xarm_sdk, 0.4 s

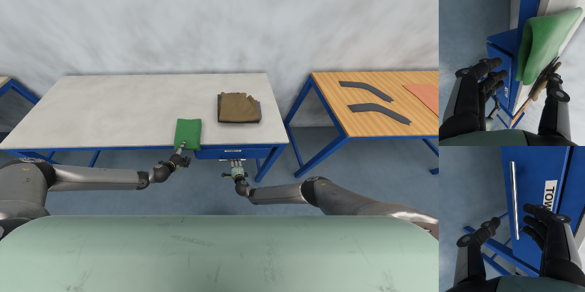R 523 -95 682, 81 10 -57, 58 1 82, 41, tips 0 -30 145, 23 28 147, 0 28 147, -23 28 146. L 524 199 811, 72 -26 -64, 67 0 75, 75, tips 0 78 144, 23 -25 147, 0 -15 147, -23 -21 147. Base. Head 0 58. Camera 123 1 1563, 53 0 -85, 0 -100 0
right.set_servo_cartesian([523.1, -95.4, 681.8, 125.1, -2.9, 94.7])
right.set_gripper_position(274)
right.move_thumb(0.0, -30.1, 145.1)
right.move_index(23.0, 27.8, 146.6)
right.move_middle(0.0, 28.3, 146.6)
right.move_ring(-23.0, 27.9, 146.4)
left.set_servo_cartesian([523.6, 198.7, 810.6, 130.7, 9.9, 78.9])
left.set_gripper_position(507)
left.move_thumb(0.0, 77.9, 144.4)
left.move_index(23.0, -25.0, 147.0)
left.move_middle(0.0, -15.0, 146.9)
left.move_ring(-23.0, -21.3, 146.6)
base.move(0.0, 0.0, 0.0)
head.move(0.0, 58.0)

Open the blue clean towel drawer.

right.set_servo_cartesian([526.4, -94.5, 679.6, 125.1, -2.9, 94.8])
right.set_gripper_position(277)
right.move_thumb(0.0, -30.7, 144.9)
right.move_index(23.0, 28.2, 146.7)
right.move_middle(0.0, 28.6, 146.6)
right.move_ring(-23.0, 28.2, 146.4)
left.set_servo_cartesian([523.5, 198.7, 810.5, 130.7, 9.9, 78.9])
left.set_gripper_position(506)
left.move_thumb(0.0, 77.2, 144.1)
left.move_index(23.0, -24.7, 147.0)
left.move_middle(0.0, -14.7, 146.2)
